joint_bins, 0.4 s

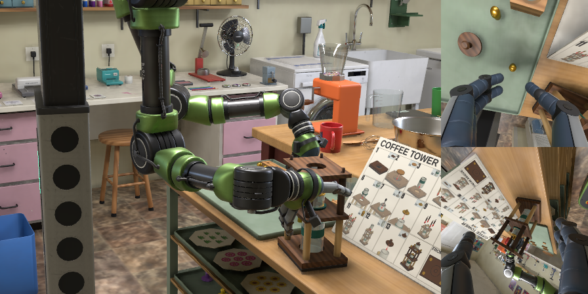R joints 71 -6 104 82 -88 133, 379 -442 226, 57 54 -62, -81 22 -55, 126, tips 0 -75 146, 12 74 147, -12 74 147. L joints -21 14 83 32 -73 126, 547 -14 122, -1 0 -100, 31 -95 0, 35, tips 0 26 145, 12 -26 146, -12 -26 147. Torso joints 710. Base. Camera -198 -1606 725, 28 92 -27, 96 -29 2

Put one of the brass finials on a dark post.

128 128 128 128 128 128 255 128 128 128 128 128 128 128 128 128 129 130 103 133 147 114 71 128 128 128 128 128 128 128 128 128 128 128 128 128
